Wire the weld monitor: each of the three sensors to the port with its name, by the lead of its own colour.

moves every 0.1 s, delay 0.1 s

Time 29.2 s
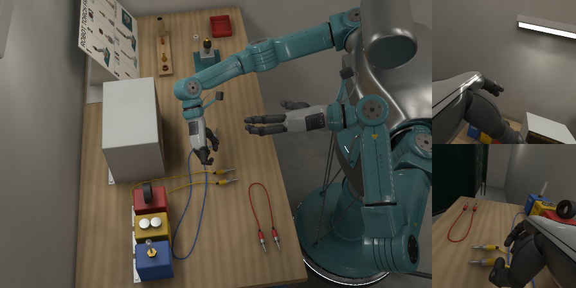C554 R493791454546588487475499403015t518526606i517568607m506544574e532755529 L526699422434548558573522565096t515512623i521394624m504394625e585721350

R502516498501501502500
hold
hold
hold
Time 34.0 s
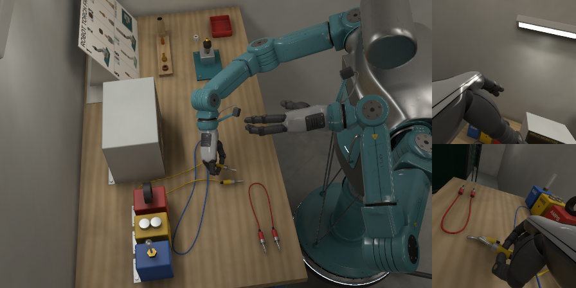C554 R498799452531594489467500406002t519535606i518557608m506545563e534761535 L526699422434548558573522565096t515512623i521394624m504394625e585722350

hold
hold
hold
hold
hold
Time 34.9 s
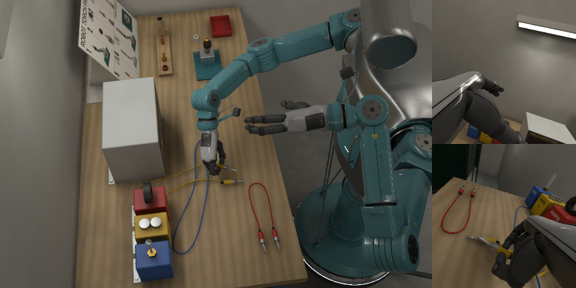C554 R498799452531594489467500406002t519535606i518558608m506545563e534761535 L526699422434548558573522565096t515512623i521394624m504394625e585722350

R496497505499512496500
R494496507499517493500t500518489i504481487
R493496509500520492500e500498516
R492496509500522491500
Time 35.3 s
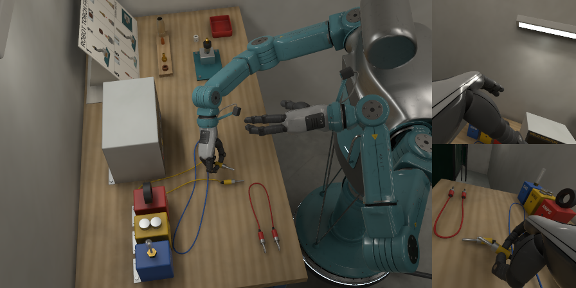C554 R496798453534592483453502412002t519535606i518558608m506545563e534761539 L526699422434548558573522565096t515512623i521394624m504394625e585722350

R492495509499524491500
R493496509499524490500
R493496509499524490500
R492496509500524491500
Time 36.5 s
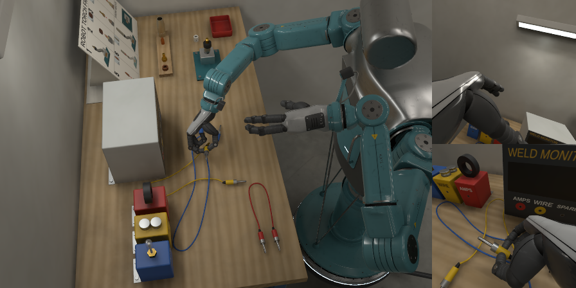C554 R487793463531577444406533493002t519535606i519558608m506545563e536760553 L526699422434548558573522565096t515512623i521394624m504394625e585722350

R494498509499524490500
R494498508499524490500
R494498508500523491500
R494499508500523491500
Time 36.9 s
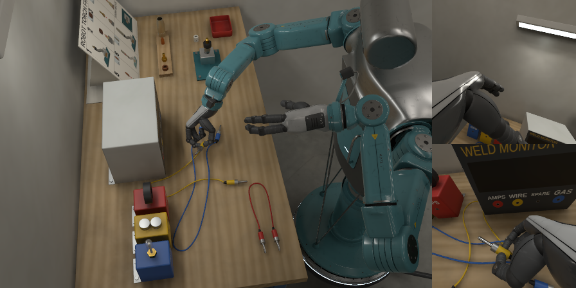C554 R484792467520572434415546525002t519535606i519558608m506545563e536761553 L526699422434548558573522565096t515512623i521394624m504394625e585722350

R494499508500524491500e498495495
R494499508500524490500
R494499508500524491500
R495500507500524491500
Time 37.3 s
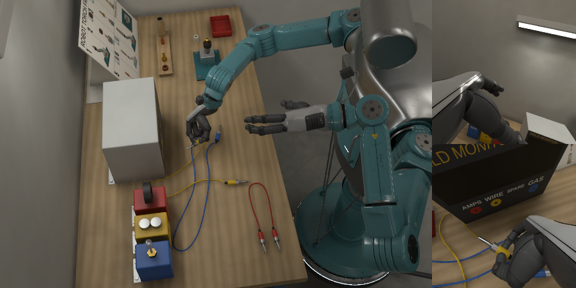C554 R481792470506570429436557551002t519535606i519557608m506545563e535759551 L526699422434548558573522565096t515512623i521394624m504394625e585721350

R495500507499524491500
R494500507499523490500
R493501507500523490500
R486504505500521492500
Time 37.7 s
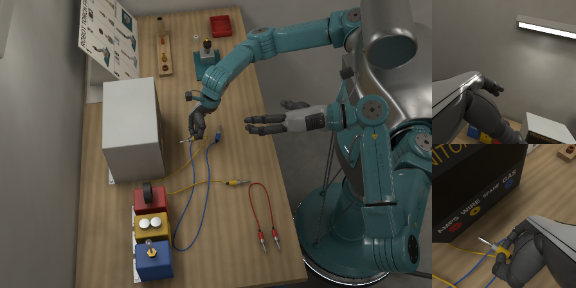C554 R478792473490569429465565568002t519535606i519557608m506545563e534759547 L526699422434548558573522565096t515512623i521394624m504394625e585722350

R480508503500517493500
R479509501500510496500
R482508499
R489505499
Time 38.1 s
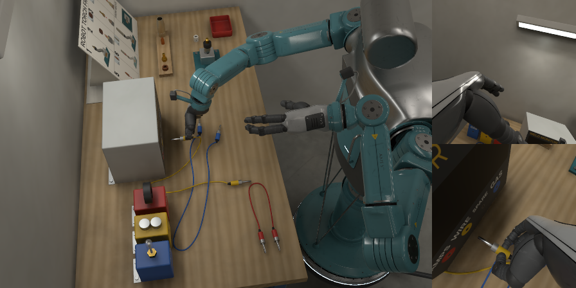C554 R471795475481571432490567573002t519535606i519557608m506545563e533757539 L526699422434548558573522565096t515512623i521394624m504394625e585721350

hold
R499500500i504481486
hold
hold
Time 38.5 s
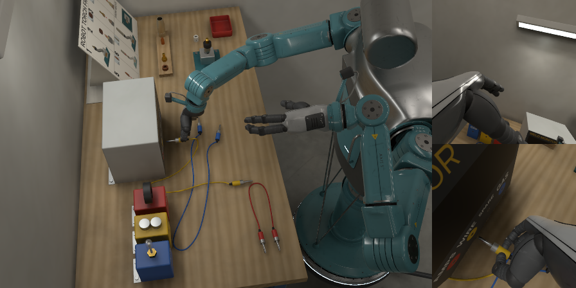C554 R468796474480571432490567573002t519535606i519557608m506545563e532757537 L526699422434548558573522565096t515512623i521394624m504394625e585721350

hold
hold
R500500500500501500500
hold
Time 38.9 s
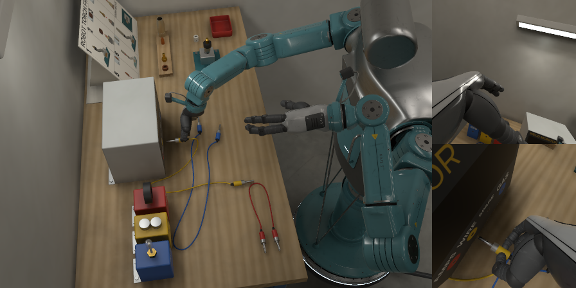C554 R468796474480571432489567573002t519535606i518557608m506545563e532757537 L526699422434548558573522565096t515512623i521394624m504394625e585722350

hold
hold
hold
hold
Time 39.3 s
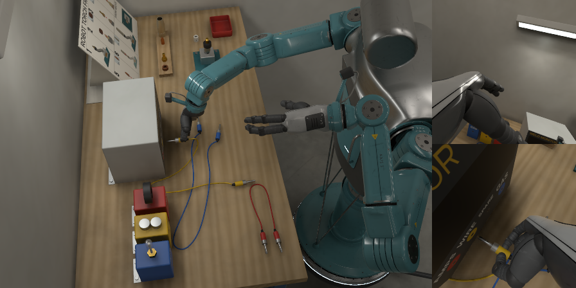C554 R468796474480571432490567573002t519535606i518557608m506545563e532757537 L526699422434548558573522565096t515512623i521394624m504394625e585722350

hold
Rt499518490
R499500500
R496500500500499500500
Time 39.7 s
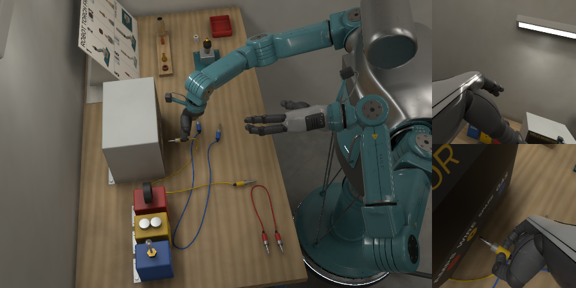C554 R468796474480571432490567573002t519535606i518557608m506545563e532757537 L526699422434548558573522565096t515512623i521394624m504394625e585722350

R493500499
R492500498500499501500
R491500498
R490500499
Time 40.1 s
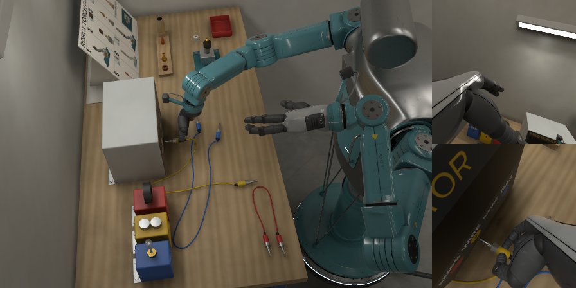C554 R465796474480571432489567573002t518535606i518558608m506545563e532756535 L526699422434548558573522565096t515512623i521394624m504394625e585722350

R490500499
R492499498
R494499499
R495499499
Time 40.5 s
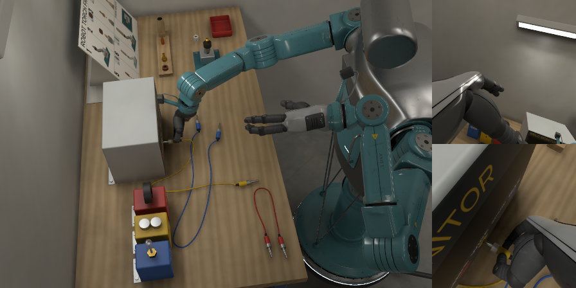C554 R462796474480571432489567573002t517535606i518558608m506545563e532754531 L526699422434548558573522565096t515512623i521394624m504394625e585722350

hold
hold
hold
hold
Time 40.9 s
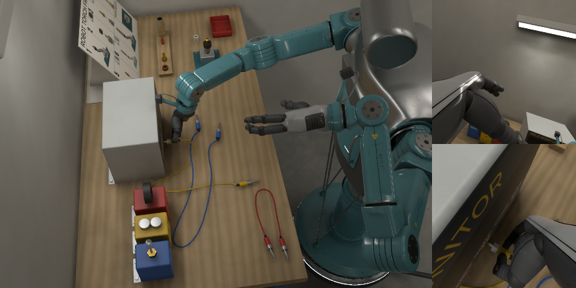C554 R461796473480571432489567573002t517535606i518558608m506545563e532753530 L526699422434548558573522565096t515512623i521394624m504394625e585722350

hold
hold
hold
R498500500
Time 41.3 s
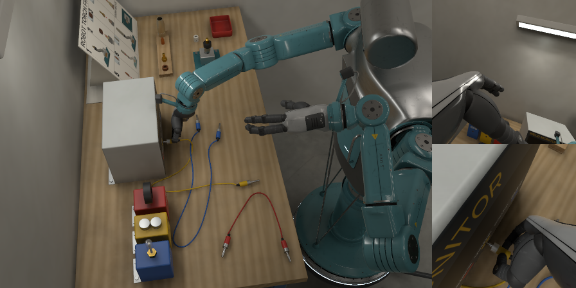C554 R461796473480571432489567573002t517535606i518558608m506545563e532753530 L526699422434548558573522565096t515512623i521394624m504394625e585722350

R496500501
R494499501
R493499501i504480485
R492499501
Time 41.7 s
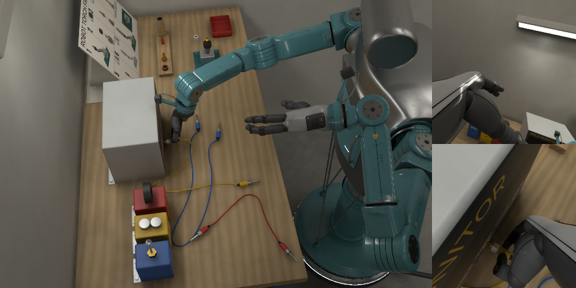C554 R460796473480571432489567573002t516535606i518558608m506545563e532752529 L526699422434548558573522565096t515512623i521394624m504394625e585722350

R491499501
R489499501
R488499501t505517491
R488499501t507518489i504481487
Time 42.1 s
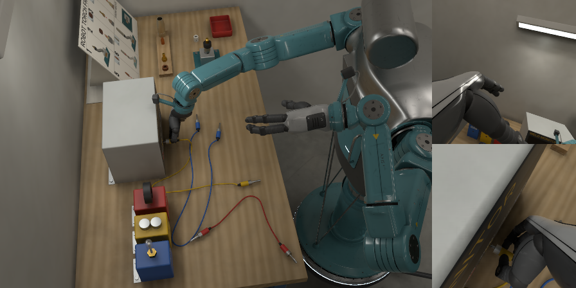C554 R459796473481571432489567573002t513535606i519558608m506545563e532751526 L527699422434547558573522565096t515512623i521394624m504394625e585722350

R487499501
hold
hold
hold
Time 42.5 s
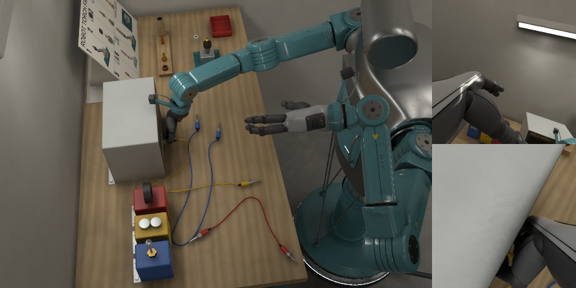C554 R456796473480571432489567573002t514535606i518558609m506545563e532749523 L526699422434548558573522565096t515512623i521394624m504394625e585722350

hold
hold
hold
hold
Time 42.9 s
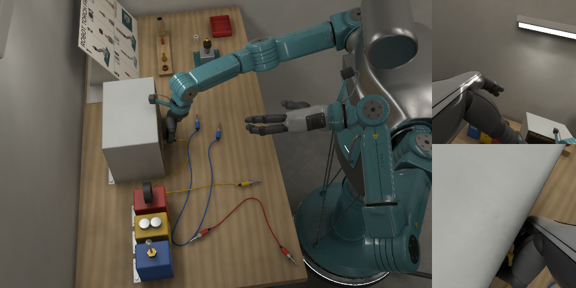C554 R456796473480571432489567573002t514535606i518558609m506545563e532749523 L526699422434548558573522565096t515512623i521394624m504394625e585722350

hold
R499500502
R502500501
R503500501
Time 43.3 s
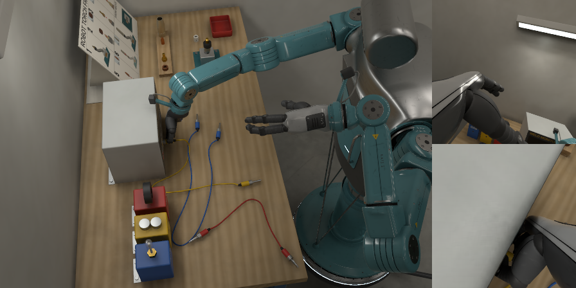C554 R456796473480571432489567573002t514535606i518558609m506545563e532749524 L526699422434548558573522565096t515512623i521394624m504394625e585722350

R503500500
hold
hold
hold
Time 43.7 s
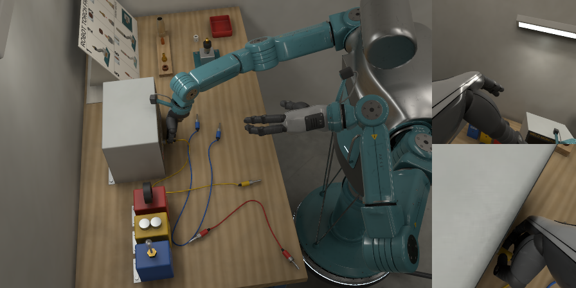C554 R456796473480571432488567573002t516534606i518557608m506545563e531750525 L526699422434548558573522565096t515512623i521394624m504394625e585722350

hold
hold
hold
Rt502518489
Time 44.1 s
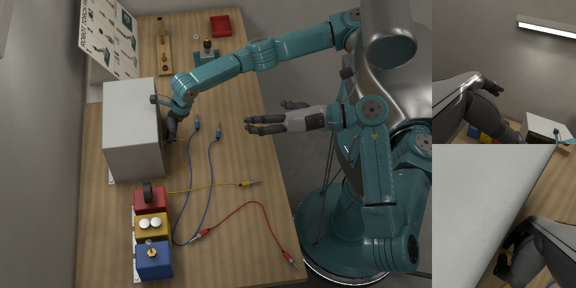C554 R457796473480571432488567573002t516534606i518557608m506545563e532750525 L526699422434548558573522565096t515512623i521394624m504394625e585722350

hold
hold
hold
hold
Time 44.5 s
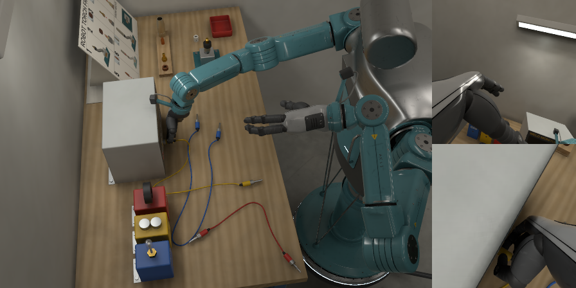C554 R456796473480571432488567573002t516535606i518557609m506545563e532750525 L526699422434548558573522565096t515512623i521394624m504394625e585722350

hold
hold
hold
hold
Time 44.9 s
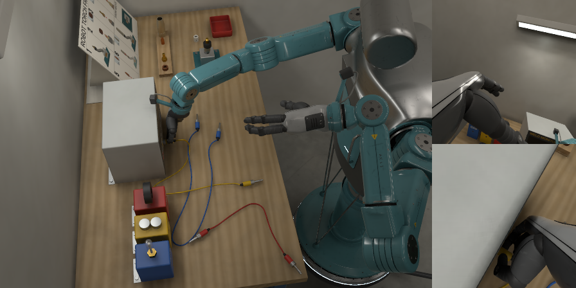C554 R456796473480571432488567573002t516535606i518557609m506545563e532750525 L526699422434548558573522565096t515512623i521394624m504394625e585722350

hold
hold
hold
hold
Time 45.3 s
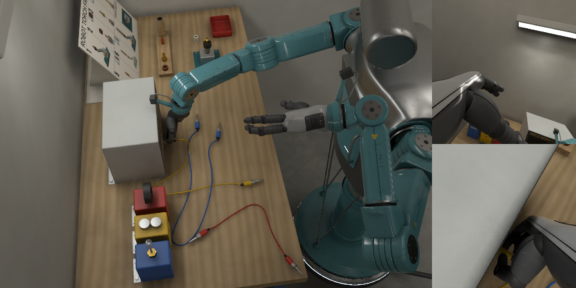C554 R456796473480571432488567573002t516535606i518557609m506545563e532750525 L526699422434548558573522565096t515512623i521394624m504394625e585722350

hold
hold
hold
hold
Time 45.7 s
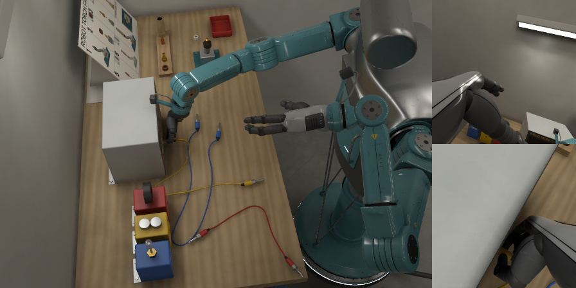C554 R456796473480571432488567573002t516535606i518557609m506545563e532750525 L526699422434548558573522565096t515512623i521394624m504394625e585722350

hold
hold
hold
hold
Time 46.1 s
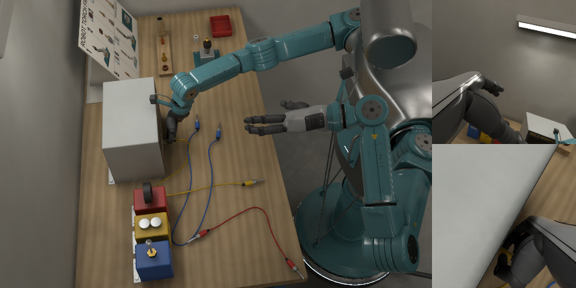C554 R456796473480571432488567573002t516535606i518557609m506545563e532750525 L526699422434548558573522565096t515512623i521394624m504394625e585722350

Rt501518489i504481486
hold
hold
hold
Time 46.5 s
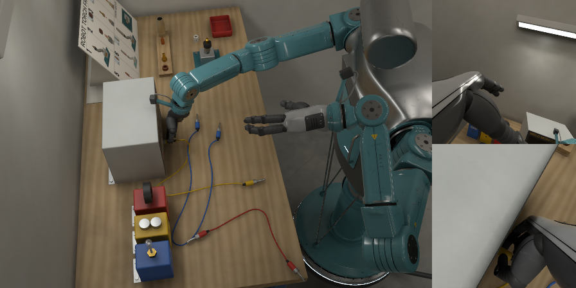C554 R457796473480571432489567573002t515535606i519558609m506545563e532750525 L526699422434548558573522565096t515512623i521394624m504394625e585722350

hold
hold
hold
hold
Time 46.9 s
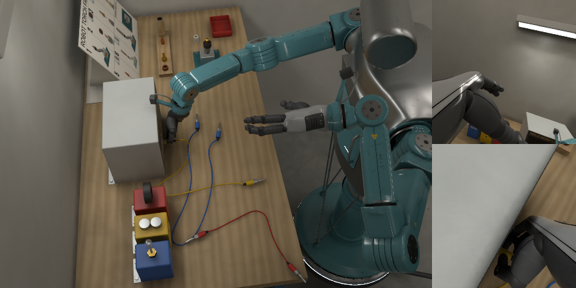C554 R457796473480571432489567573002t515535606i519558609m506545563e532750525 L526699422434548558573522565096t515512623i521394624m504394625e585722350

hold
hold
hold
hold
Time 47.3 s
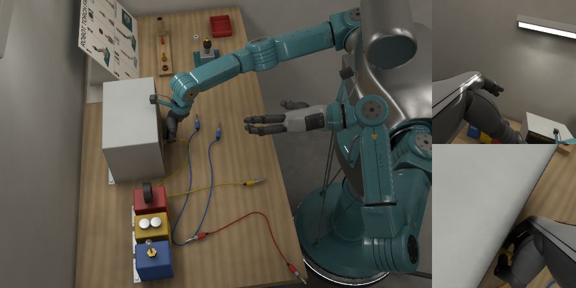C554 R457796473480571432489567573002t515535606i519558609m506545563e532750525 L526699422434548558573522565096t515512623i521394624m504394625e585722350

hold
hold
hold
hold
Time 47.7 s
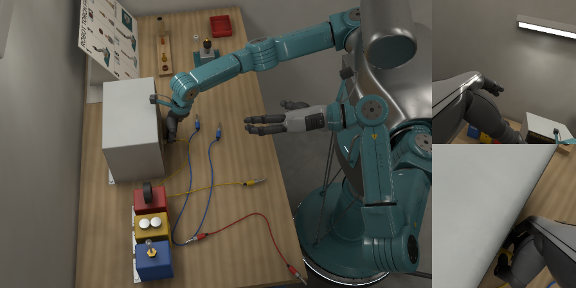C554 R457796473480571432489567573002t515535606i519558609m506545563e532750525 L526699422434548558573522565096t515512623i521394624m504394625e585722350

hold
hold
hold
hold
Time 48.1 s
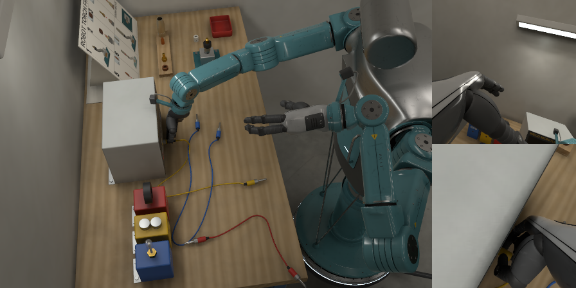C554 R457796473480571432489567573002t515535606i519558609m506545563e532750525 L526699422434548558573522565096t515512623i521394624m504394625e585722350

hold
hold
hold
hold
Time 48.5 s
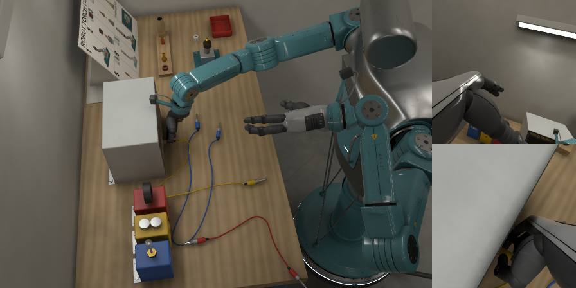C554 R457796473480571432489567573002t515535606i519558609m506545563e532750525 L526699422434548558573522565096t515512623i521394624m504394625e585722350

Rt500518490
hold
hold
hold
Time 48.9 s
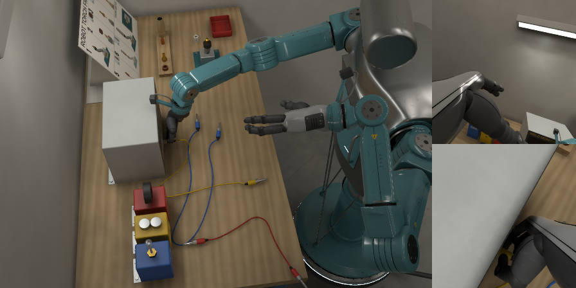C554 R457796473480571432489567573002t515535606i519558609m506545563e532750525 L526699422434548558573522565096t515512623i521394624m504394625e585722350

hold
hold
hold
hold
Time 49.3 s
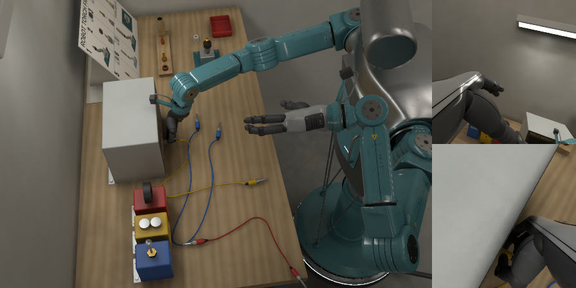C554 R457796473480571432489567573002t514535606i519558609m506545563e532750524 L526699422434548558573522565096t515512623i521394624m504394625e585722350

hold
hold
hold
hold
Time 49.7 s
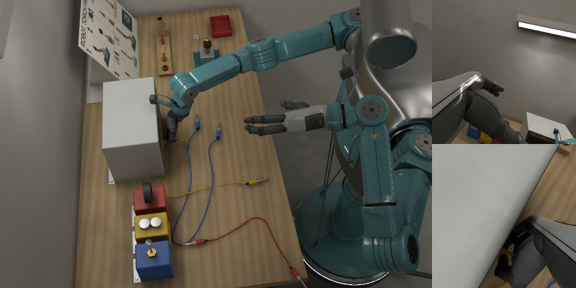C554 R457796473480571432489567573002t514535606i519558609m506545563e532750524 L526699422434548558573522565096t515512623i521394624m504394625e585722350

hold
hold
hold
hold
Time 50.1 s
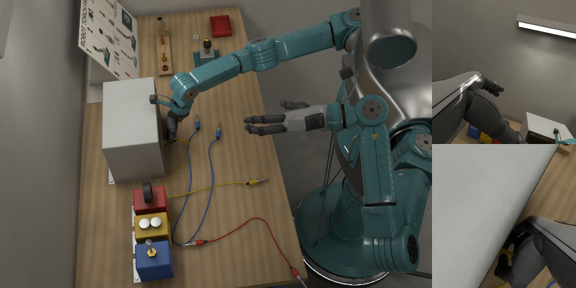C554 R457796473480571432489567573002t514535606i519558609m506545563e532750524 L526699422434548558573522565096t515512623i521394624m504394625e585722350

hold
hold
hold
hold
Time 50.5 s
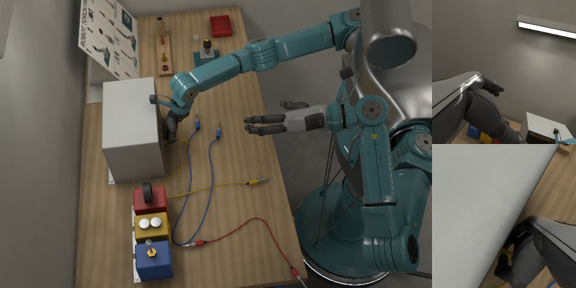C554 R457796473480571432489567573002t514535606i519558609m506545563e532750524 L526699422434548558573522565096t515512623i521394624m504394625e585722350

hold
hold
hold
hold
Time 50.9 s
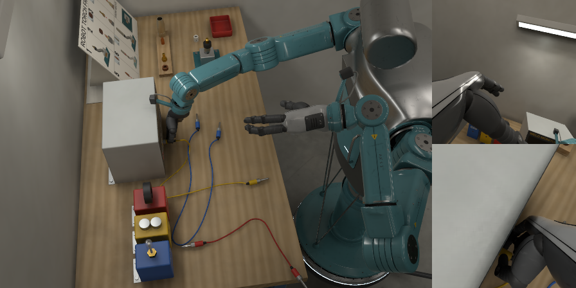C554 R457796473480571432489567573002t514535606i519558609m506545563e532750524 L526699422434548558573522565096t515512623i521394624m504394625e585722350

Rt500513493i503485490
R501500500t500505498i501494497
Rt500499500i501500500
R501500500t500499500i500501500
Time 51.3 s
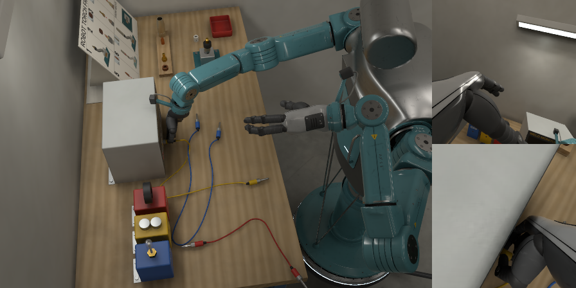C554 R456796473480571432489567573002t514535606i518558609m506545563e532749524 L526699422434548558573522565096t515512623i521394624m504394625e585722350

Rt500498500i500502500
R502499500t500498499i500502499
R507492500t500494500i499507499m500500502
R513483501t501492501i499509498m500499506e497500520
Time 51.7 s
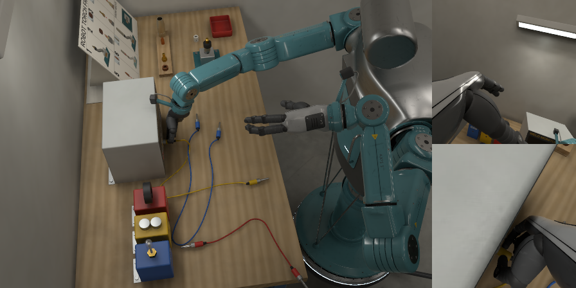C554 R457796473480571432489567573006t514532606i519560609m506545563e532750525 L526699422434548558573522565096t515512623i521394624m504394625e585722350

R523472501502498503500t502496501i498508499
R531466500505495508500i499504499m500500506
R534467497509491515500i500499500m500500506
R533472494513487521500t501501499i500497500
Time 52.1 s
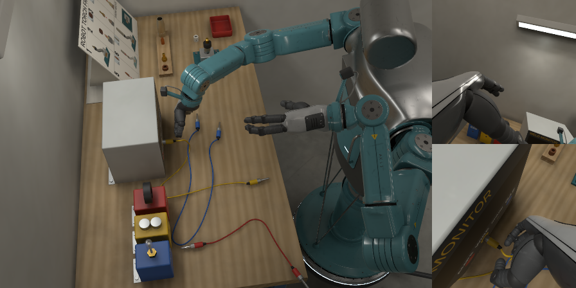C554 R466785473478572434483564575016t516526607i517570607m506544569e531750536 L526699422434548558573522565096t515512623i521394624m504394625e585722350

R531476491514485525500m500500503
R530479490513484525500
R530482490512482524500m500500501e500492514
R529484490510479523500
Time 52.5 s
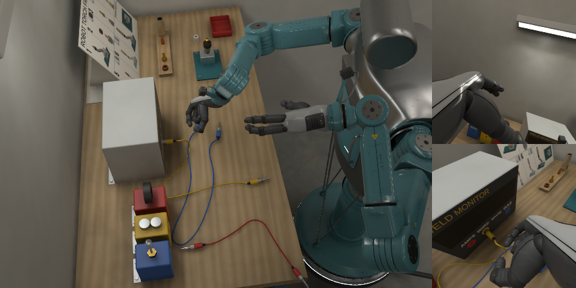C554 R478775470465574442450537578013t517527606i517567607m506544573e531750544 L526699422434548558573522565096t515512623i521394624m504394625e585722350

R530487491508476520500
R530490491506474518500
R530493491504472516500e506498527
R531496491504471513500e507497529
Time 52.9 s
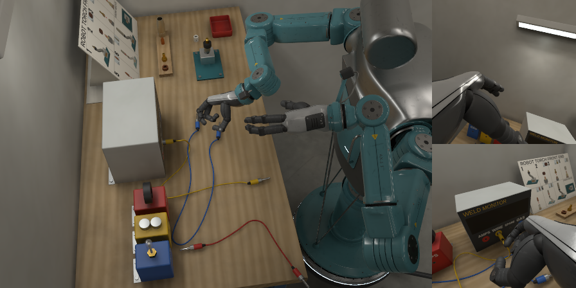C554 R491769466462570439419507558013t517527606i517567607m506543574e532748552 L526699422434548558573522565096t515512623i521394624m504394625e585722350

R531499491503469510500e509498529
R531502490503468508500e510499529
R532506490503468505500e510499526
R532510489503467501500e509497522
